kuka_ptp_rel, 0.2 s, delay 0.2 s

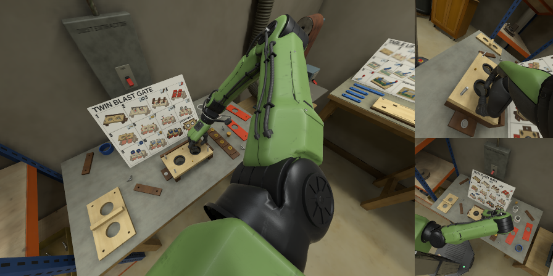R joints -53 120 103 33 55, 387 -318 59, 1 5 -100, 20 98 5, 11, tips 18 27 107, 18 63 108, 6 43 74, -10 40 66. Torso joints 723. Base. Head -49 52. Camera 100 -58 612, 41 -47 -78, -75 -66 0

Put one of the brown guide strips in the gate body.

PTP_REL {A1 -0.26, A2 -0.09, A3 0.07, A4 -0.30, A5 -0.20}
GRIP(7.2)
SET_torso({t1 16.7})
